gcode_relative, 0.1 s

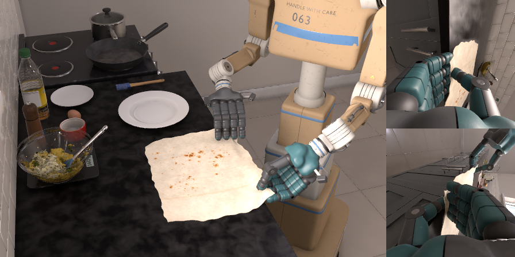R 427 -165 18, 73 50 -48, 41 25 88, 0, tips 0 -20 177, 43 0 182, 14 1 182, -14 1 182, -43 0 182. L 628 53 21, 58 -58 -57, 41 -39 82, 0, tips 0 13 180, 43 -5 183, 14 -5 183, -14 -5 183, -43 -5 183. Camera 1681 374 981, -72 -40 -57, -48 88 0

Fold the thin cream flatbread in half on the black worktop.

T1 G91 G1 X-0.1 Y0.2 Z0.6
T1 M100 (thumb) 0.0 2.7 -0.3
